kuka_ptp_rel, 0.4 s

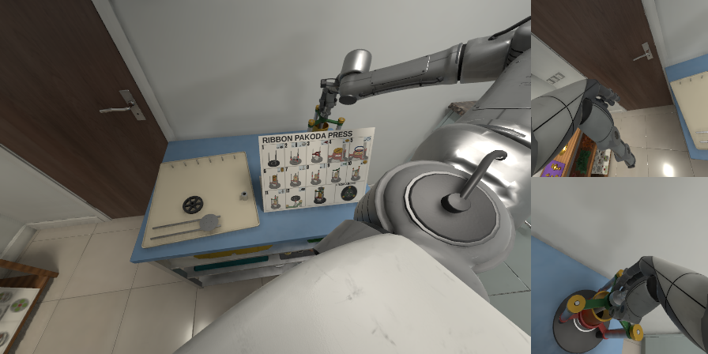R joints 95 107 -120 111 58 -43 74, 538 -650 233, -2 0 -100, 83 -55 -2, 30, tips 15 27 135, 25 73 136, 7 73 136, -11 43 71. L joints 62 69 -19 124 75 -106 57, 582 313 465, 0 0 -100, -100 0 0, 104, tips 9 10 133, 25 -112 135, 7 -113 135, -11 -113 131. Torso joints 748. Base. Head -35 50. Camera 116 -45 641, 52 -36 -77, -57 -82 0

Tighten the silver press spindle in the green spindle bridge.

R: PTP_REL {A1 0.50, A2 0.19, A3 3.06, A4 -7.57, A5 37.52, A6 10.16, A7 -59.68}
R: GRIP(9.9)
R: SET_thumb({thumb_x 0.3, thumb_y 4.1, thumb_z 0.2})
R: SET_index({index_x 0.2, index_y -2.1, index_z -0.2})
R: SET_middle({middle_x -0.1, middle_y -0.4, middle_z -0.7})
L: PTP_REL {A1 0.03, A2 0.00, A3 0.01, A4 0.05, A5 0.02, A6 -0.03, A7 0.05}
